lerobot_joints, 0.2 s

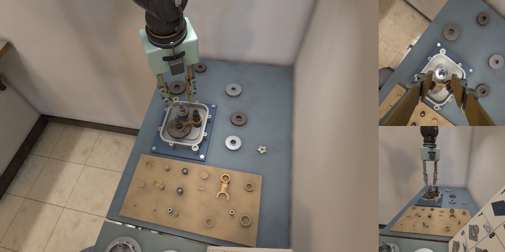R joints 28 36 114 5 29 -63, 659 -317 143, 5 3 -100, 50 -87 0, 50. Torso joints 155. Camera 213 -510 733, 50 20 -84, 23 -97 -10
{"j1.pos": 28.0, "j2.pos": 35.9, "j3.pos": 113.7, "j4.pos": 5.3, "j5.pos": 28.9, "j6.pos": -62.7, "grip.pos": 29, "t1.pos": 155.0}

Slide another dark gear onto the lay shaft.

{"j1.pos": 27.7, "j2.pos": 36.0, "j3.pos": 113.5, "j4.pos": 5.2, "j5.pos": 28.9, "j6.pos": -61.3, "grip.pos": 29, "t1.pos": 155.0}
